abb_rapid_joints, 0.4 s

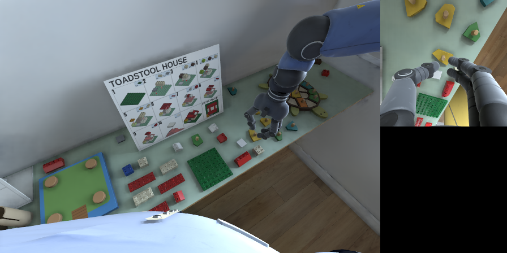R joints 114 38 -118 133 -69 5 -58, 550 -165 66, -1 -1 -100, -50 -86 1, 18, tips 0 -21 177, 15 20 178, -15 19 178. Torso joints 609. Base. Camera 127 12 614, 56 13 -82, 22 -97 0
MoveAbsJ [113.6,37.9,-118.4,133.4,-68.5,4.8,-58.1], vmax, fine, tool0;
g_MoveTo 18.0;
Set_thumb [0.0,-21.2,176.7];
Set_index [15.2,19.7,178.3];
Set_middle [-15.2,19.1,177.8];
Set_torso [608.7];
Set_base [0.0,0.0,0.0];

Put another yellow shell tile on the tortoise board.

MoveAbsJ [112.9,37.9,-118.5,133.2,-68.3,4.1,-58.3], vmax, fine, tool0;
g_MoveTo 18.1;
Set_thumb [0.0,-21.1,176.7];
Set_index [15.2,19.6,178.3];
Set_middle [-15.2,18.6,178.1];
Set_base [-0.1,0.1,0.0];
